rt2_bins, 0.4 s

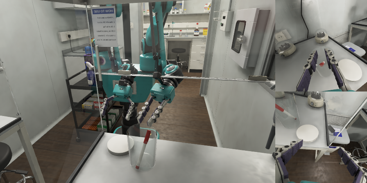R 575 103 73, 77 -10 -63, -13 -99 0, 116. L 706 278 168, 88 -32 -36, -34 -94 2, 27. Camera 1200 374 491, -89 -22 -40, -23 97 -3

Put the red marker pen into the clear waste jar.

0 128 128 128 128 128 128 0 63 137 121 138 153 125 101
